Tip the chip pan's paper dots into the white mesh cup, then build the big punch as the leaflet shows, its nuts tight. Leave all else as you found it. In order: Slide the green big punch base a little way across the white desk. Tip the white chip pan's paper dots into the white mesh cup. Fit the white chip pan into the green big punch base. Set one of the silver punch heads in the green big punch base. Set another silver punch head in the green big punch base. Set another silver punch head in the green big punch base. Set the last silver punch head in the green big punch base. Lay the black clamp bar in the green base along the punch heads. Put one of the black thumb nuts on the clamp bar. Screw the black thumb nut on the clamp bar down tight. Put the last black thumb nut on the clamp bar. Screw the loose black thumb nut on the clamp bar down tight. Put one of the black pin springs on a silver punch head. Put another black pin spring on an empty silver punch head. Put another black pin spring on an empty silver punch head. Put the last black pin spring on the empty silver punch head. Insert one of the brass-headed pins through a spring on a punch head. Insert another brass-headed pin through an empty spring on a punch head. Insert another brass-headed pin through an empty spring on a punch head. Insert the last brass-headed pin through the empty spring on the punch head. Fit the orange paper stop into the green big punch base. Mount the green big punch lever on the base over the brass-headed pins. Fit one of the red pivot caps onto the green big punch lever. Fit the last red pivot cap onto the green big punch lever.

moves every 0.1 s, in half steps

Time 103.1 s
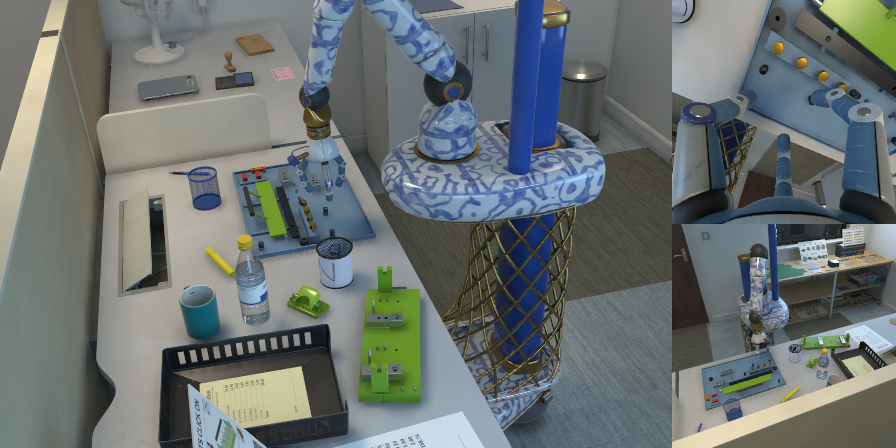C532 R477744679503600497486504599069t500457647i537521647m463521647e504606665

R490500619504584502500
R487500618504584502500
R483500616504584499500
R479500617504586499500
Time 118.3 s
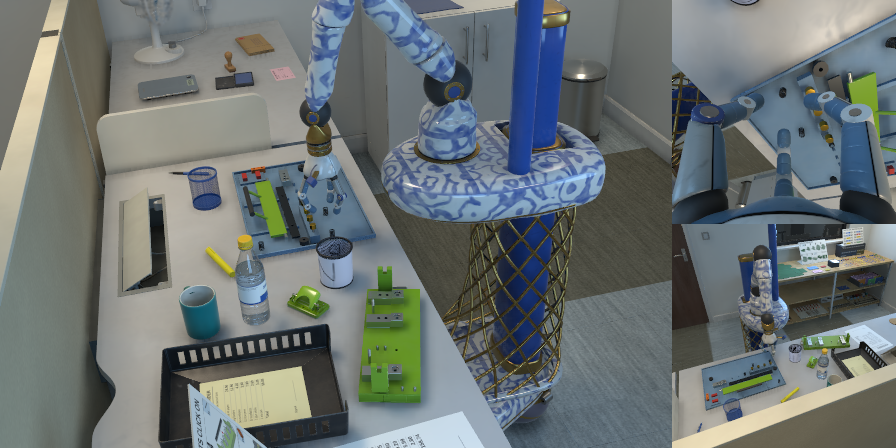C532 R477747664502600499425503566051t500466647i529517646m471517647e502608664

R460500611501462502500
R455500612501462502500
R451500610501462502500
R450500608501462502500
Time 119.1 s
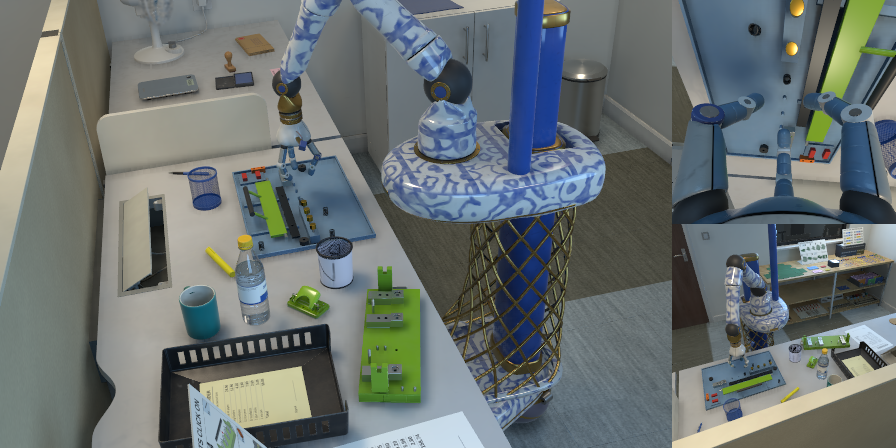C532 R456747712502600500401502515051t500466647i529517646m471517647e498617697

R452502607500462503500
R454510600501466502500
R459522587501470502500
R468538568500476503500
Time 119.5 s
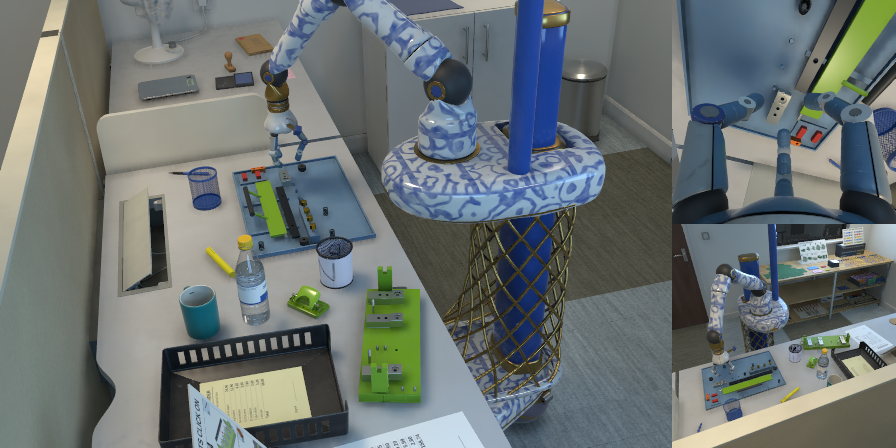C532 R447749733501600500401501489051t500466647i529517646m471517647e497627711

R478550551500482503500
R485544531501488502500
R490532517
R495516506501498502500
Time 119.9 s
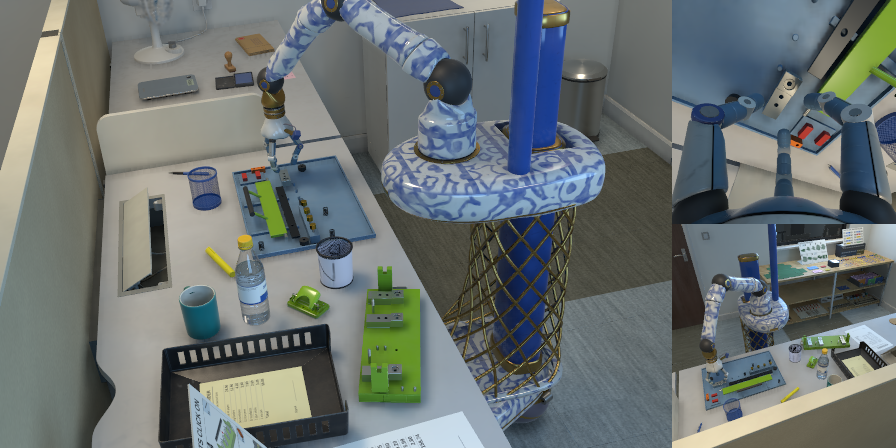C532 R443758741501600500402501479051t500466647i529517646m471517647e495638717

R498504501501498502500
R500500497
hold
hold
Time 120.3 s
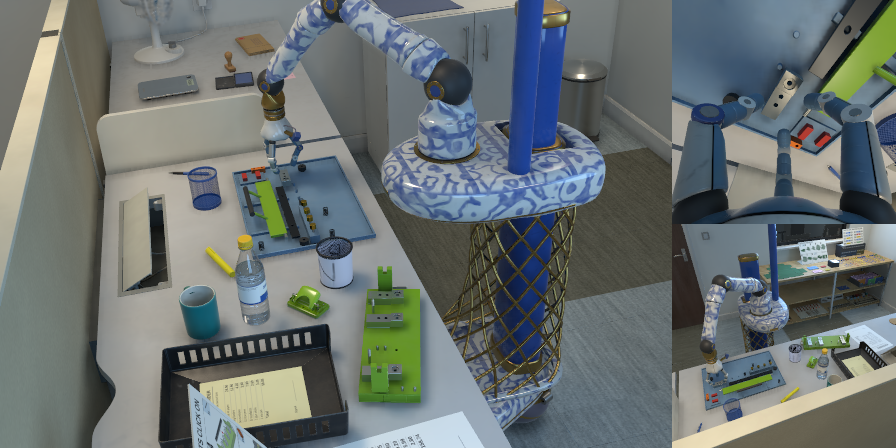C532 R443759742500600500402500478051t500466647i529517646m471517647e494638717

hold
R500512497
R500524497
R499538498
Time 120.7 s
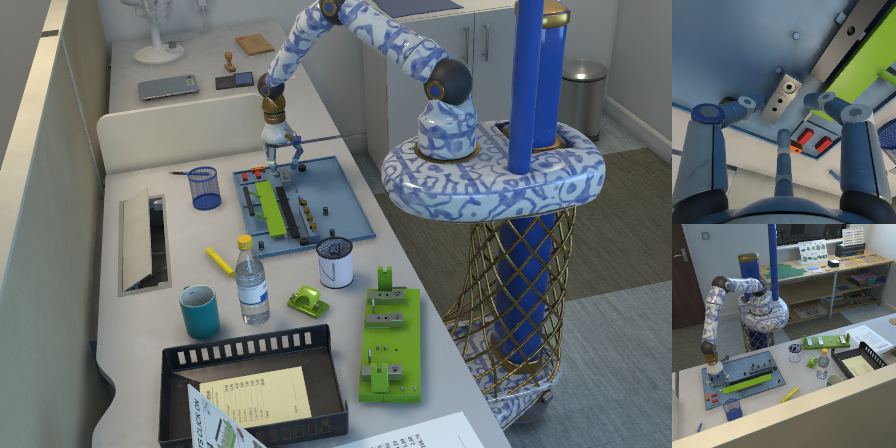C532 R443762741500600500402500478051t500466647i529517646m471517647e494639717

R499542498
R502536499
R500520500
R500510500
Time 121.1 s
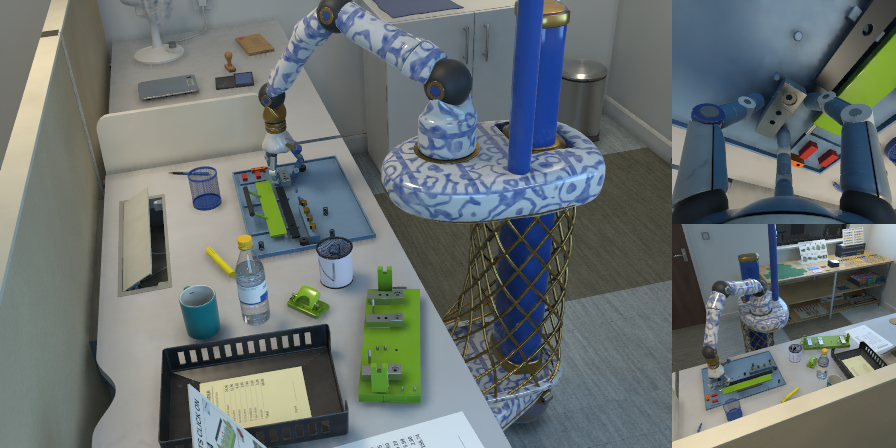C532 R443769741500600500402500478051t500466647i529517646m471517647e492645718

hold
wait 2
Rt500505500i496498500m505497500
hold
Rt500505500i496498500
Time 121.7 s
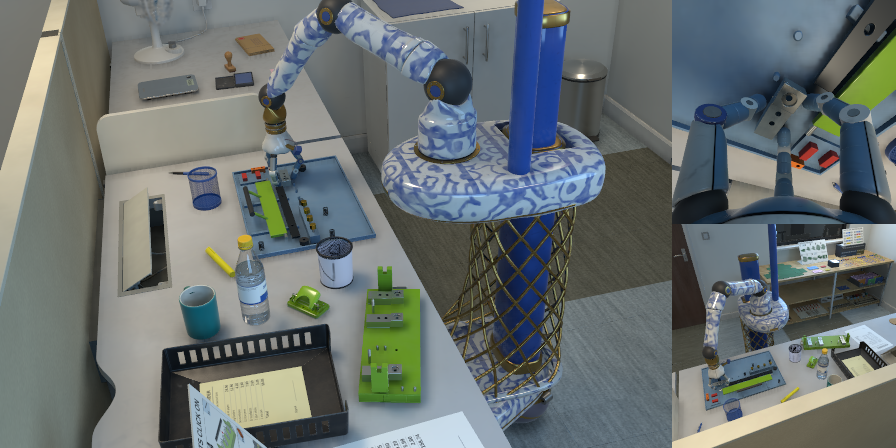C532 R443769741500600500402500478045t500470647i527516646m474515647e491645718

Rt500505500i496498500m505497500
Rt500505500i496498500m505497500
Rt500503500i496498500m505497500
Rt500500499i496497500m501500500
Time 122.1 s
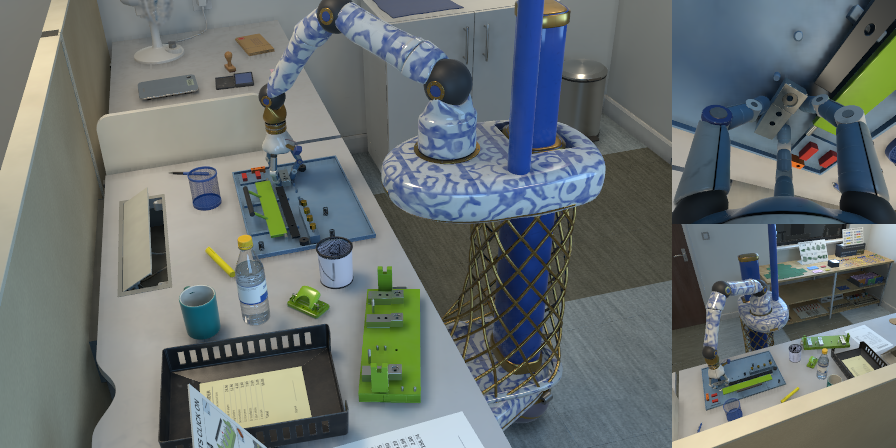C532 R443769741500600500402500478036t500473647i523514647m479513647e491645718

Ri496497500
Ri496497500
Ri495497500
Rt500500501i495497499
Ri495496499
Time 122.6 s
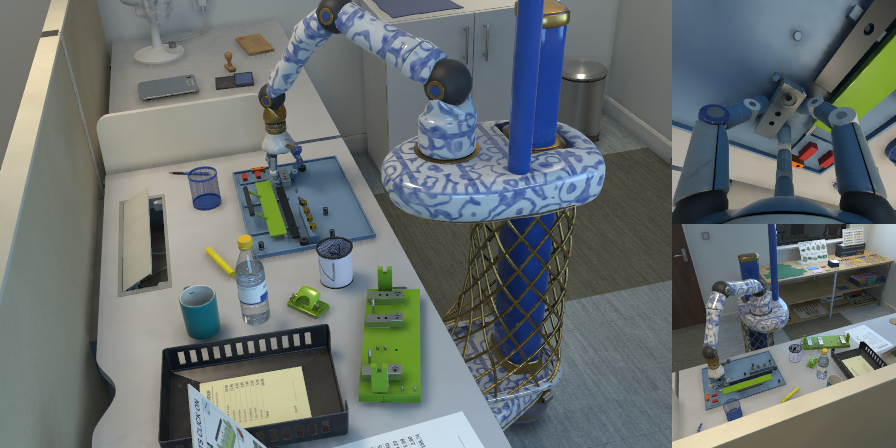C532 R443769741500600500402500478033t500472647i518512647m479513647e491645718

Rt500503499i497497498m504497498
Rt500507497i494495497m508495497
Rt500511496i491493495m512493495
Rt500510496m508494496
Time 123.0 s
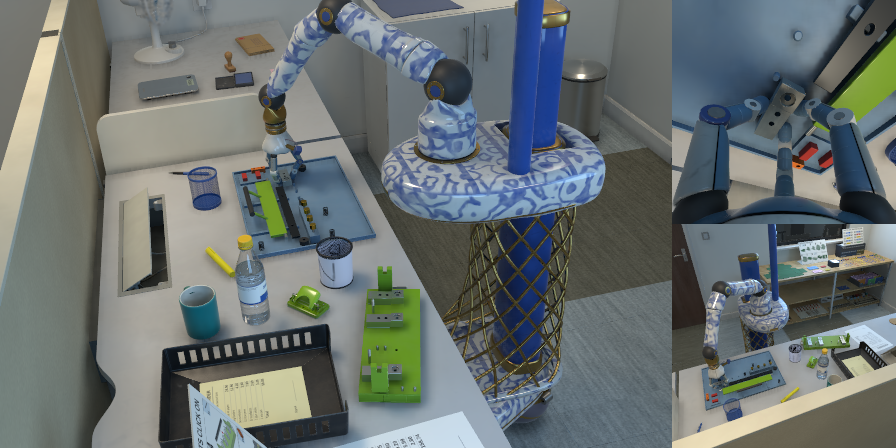C532 R443769741500600500402500478027t500473646i514510646m484511645e491645718

Rt500511496i493493496m505494497
R500492500i495492497m502494499
R500482500t500510497i496492497m501494499
R500470500
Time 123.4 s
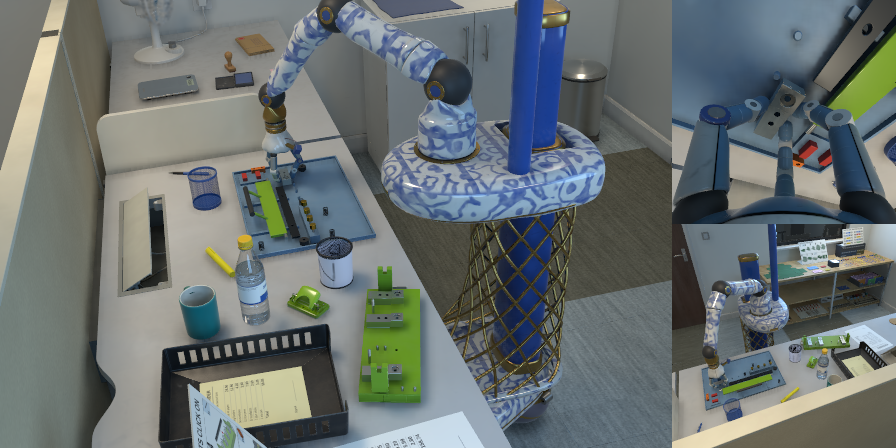C532 R443768741500600500402500478024t500473647i512510645m486510645e492644718

R500460500t500509497i493493496m506494497
R500464500
R500480500
hold
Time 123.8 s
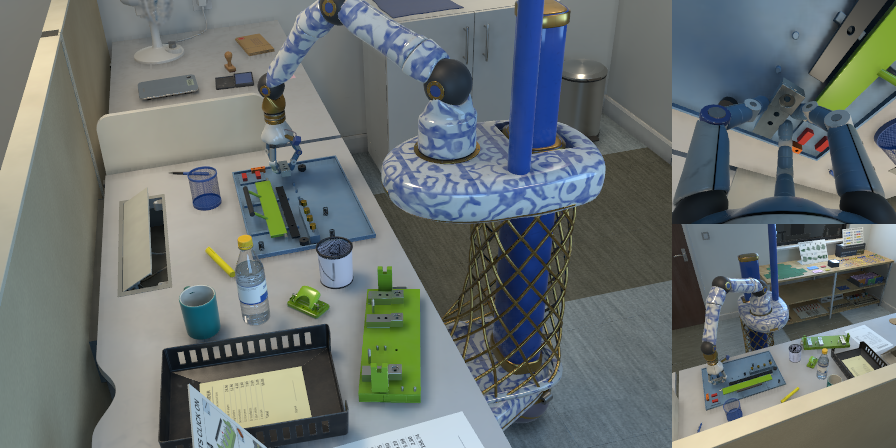C532 R443762741500600500402500478022t500472647i511510645m487510645e493639717

Ri496493497m503495498
hold
hold
R502480493
R505460484500498500500
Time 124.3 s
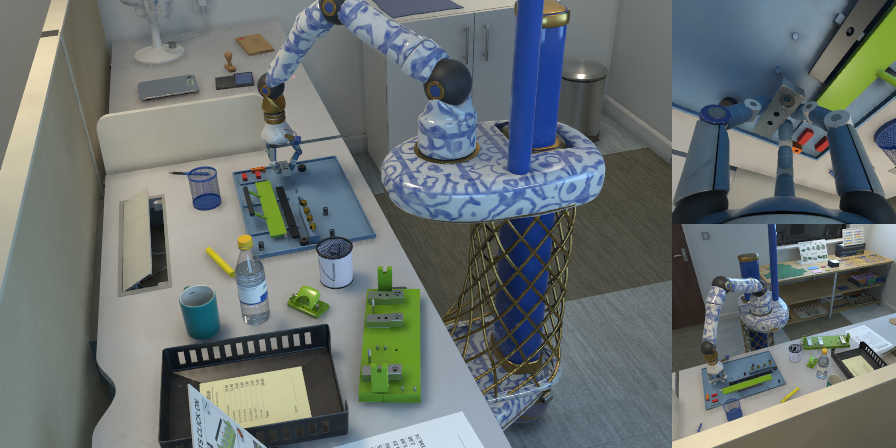C532 R443760741500600500402500478022t500472647i510510645m488510645e494638717

R511434467500494500500t500510496i497492497
R518422450500490500500
R524432428502486499500
R530458409500484497500
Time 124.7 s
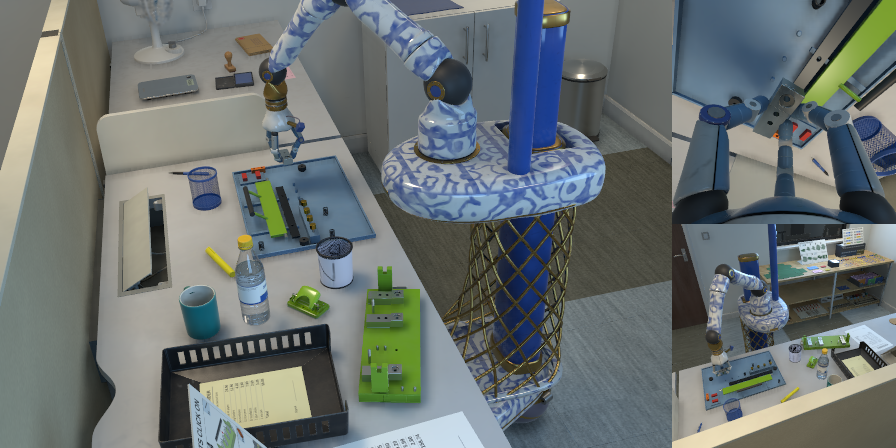C532 R447747730499600501404500472022t500472647i511509645m488510645e499624710

R535480392499480498500
R540492385499478498500i498492497m502494498
R540496382500476500500
R540498382500476500500
